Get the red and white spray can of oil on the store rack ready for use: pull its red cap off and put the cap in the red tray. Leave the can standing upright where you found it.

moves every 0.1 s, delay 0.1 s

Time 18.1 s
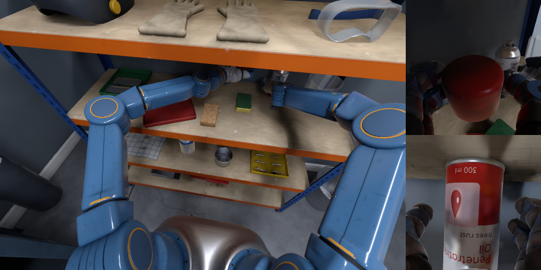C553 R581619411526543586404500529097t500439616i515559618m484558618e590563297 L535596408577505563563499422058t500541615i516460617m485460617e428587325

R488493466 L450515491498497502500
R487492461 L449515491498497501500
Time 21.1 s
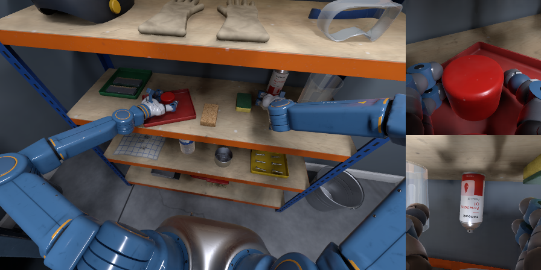C553 R569612377528545585405501531101t500438616i515561617m484561618e592544278 L459625393558520579581499441070t500547616i515454618m484454618e385595286

L487478482
L481473473
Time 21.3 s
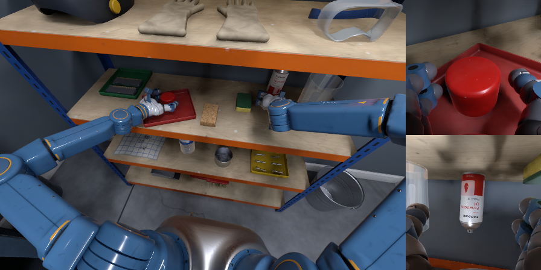C553 R570612377528545585405501531101t500438616i515561617m484561618e592544278 L457621390557520579581499442088t500556616i515446618m484446618e383591282

L477471465
L475473462500500500500
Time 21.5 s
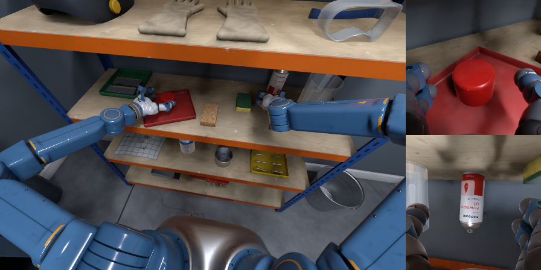C553 R569612377528545585405501531101t500438616i515561617m484561618e592544278 L452615383557520579581499442095t500559616i515442618m484442618e380585272

L475477464
L480483472
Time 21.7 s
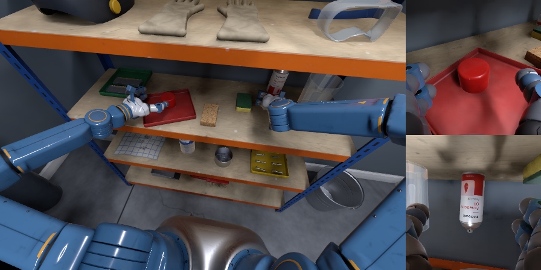C553 R570612377528545585405501531101t500438616i515561617m484561618e592544279 L447610375557521580581499442096t500560616i515441618m484442618e379581262

L486488480
L493494490
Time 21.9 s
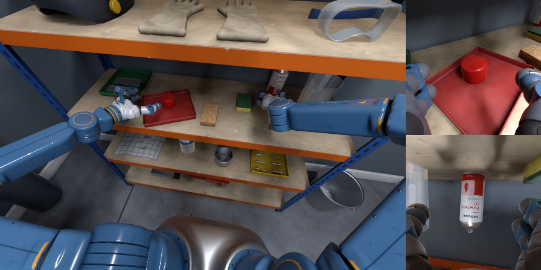C553 R570612377528545585405501531101t500438616i515561617m484561618e592544279 L443606369557521580581499442096t500560616i515441618m484441617e378580256

L497498497
hold
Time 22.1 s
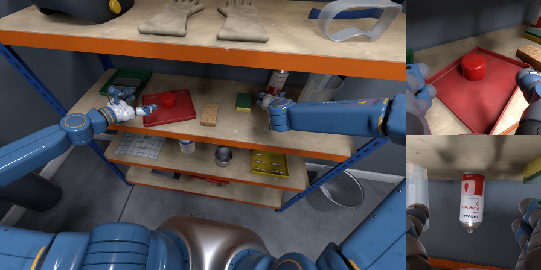C553 R569612377528545585405501531101t500438616i515561617m484561618e592544279 L442605368557521579581499442096t500560616i515441618m484441617e378580255

hold
hold
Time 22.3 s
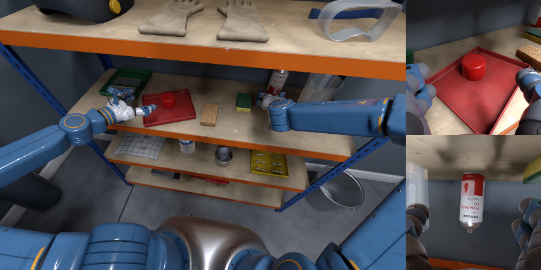C553 R569612377528545585405501531101t500438616i515561617m484561618e592544278 L442605368557521579581499442096t500560616i515441618m484441617e378580254

hold
hold
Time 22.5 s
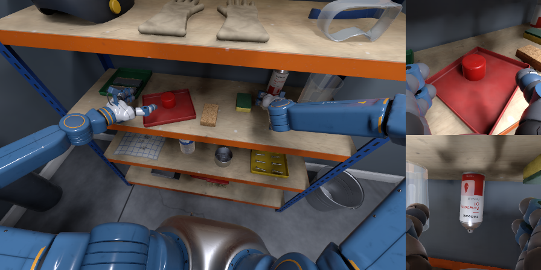C553 R569612377528545585405501531101t500438616i515561617m484561618e592544278 L442605368557520579581499442096t500560616i515441618m484441617e378580254

hold
hold
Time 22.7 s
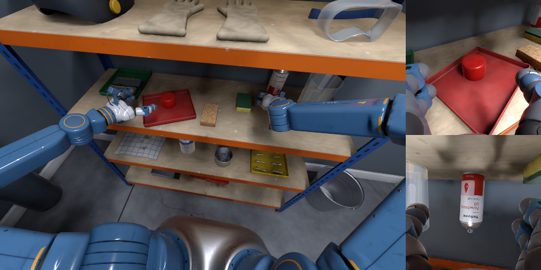C553 R569612377528545585405501531101t500438616i515561617m484561618e592544278 L442605368557520579581499442096t500560616i515441618m484441617e378580254

hold
hold
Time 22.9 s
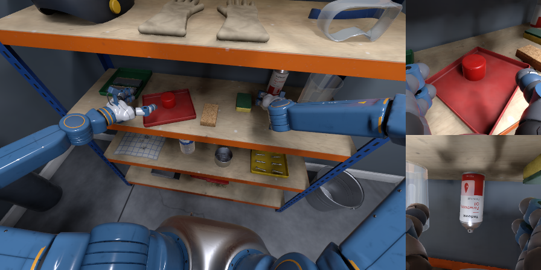C553 R569612377528545585405501531101t500438616i515561617m484561618e592544278 L442605368557520579581499442096t500560616i515441618m484441617e378580254

done
